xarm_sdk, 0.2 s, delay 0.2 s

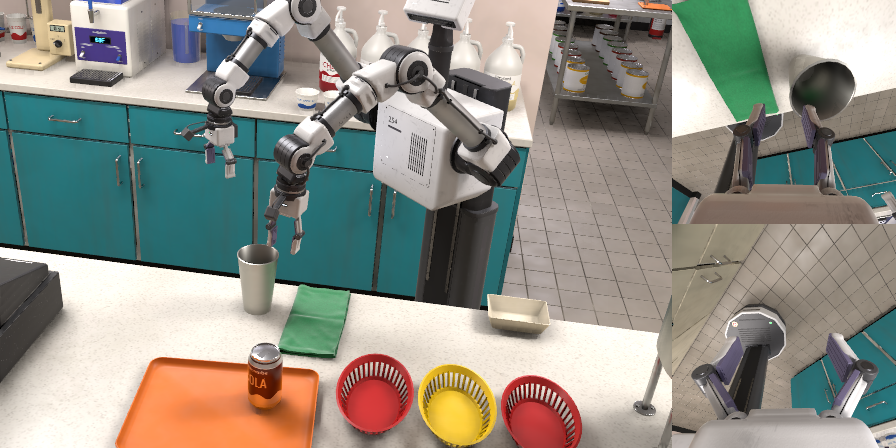R 549 -281 1050, 0 0 -100, 0 -100 0, 96. L 634 160 1065, 4 -8 -100, 51 -86 9, 45. Camera 1460 1384 1904, -55 -69 -47, -80 60 6
right.set_servo_cartesian([549.0, -281.2, 1049.8, -180.0, 0.1, -0.2])
right.set_gripper_position(850)
left.set_servo_cartesian([633.5, 159.8, 1065.2, 175.0, 0.3, 30.8])
left.set_gripper_position(396)

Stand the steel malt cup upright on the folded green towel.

right.set_servo_cartesian([548.5, -281.3, 1050.0, -180.0, 0.1, -0.2])
left.set_servo_cartesian([650.5, 156.1, 1064.4, 174.3, 0.2, 30.0])
